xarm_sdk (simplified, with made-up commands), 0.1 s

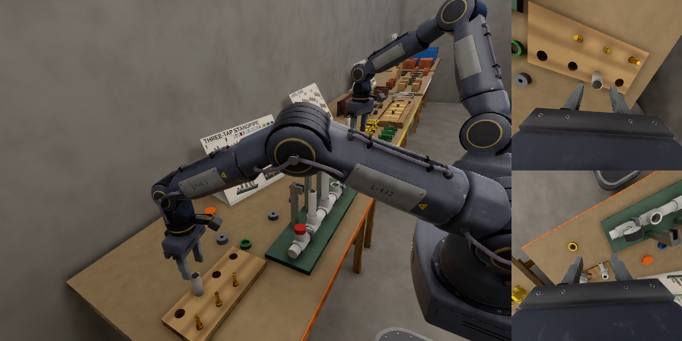R 444 -421 242, 0 0 -100, 36 93 0, 52. L 631 362 120, 0 0 -100, -26 97 0, 49. Base. Camera 182 667 628, 53 -72 -45, -83 -55 -9
right.set_servo_cartesian([444.3, -421.5, 241.6, 179.8, 0.0, 158.8])
right.set_gripper_position(405)
left.set_servo_cartesian([631.4, 361.7, 119.5, 179.8, 0.0, -165.2])
left.set_gripper_position(378)
base.move(0.0, 0.0, 0.0)

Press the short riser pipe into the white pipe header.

left.set_servo_cartesian([631.4, 360.9, 102.9, 179.8, 0.0, -165.2])
